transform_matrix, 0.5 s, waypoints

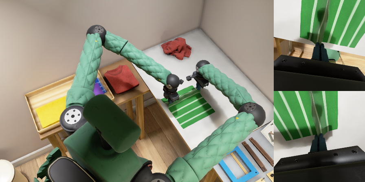R 863 51 75, 0 0 -100, 33 94 0, 3. L 660 124 75, 0 0 -100, -34 -94 0, 3. Base. Camera -187 -426 1620, 41 40 -82, 67 -75 -4
right matrix: -0.943 0.333 -0.001 0.863 0.333 0.943 0.003 0.051 0.001 0.002 -1.000 0.075; gripper: 0.003
left matrix: 0.941 -0.338 0.004 0.660 -0.338 -0.941 0.002 0.124 0.003 -0.003 -1.000 0.075; gripper: 0.003
base: 0.000 0.000 0.000

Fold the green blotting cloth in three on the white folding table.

right matrix: -0.944 0.331 0.005 0.852 0.331 0.944 0.000 0.019 -0.005 0.001 -1.000 0.106; gripper: 0.000
left matrix: 0.943 -0.333 -0.005 0.649 -0.333 -0.943 -0.004 0.092 -0.003 0.006 -1.000 0.106; gripper: 0.000
base: 0.000 0.000 -0.001
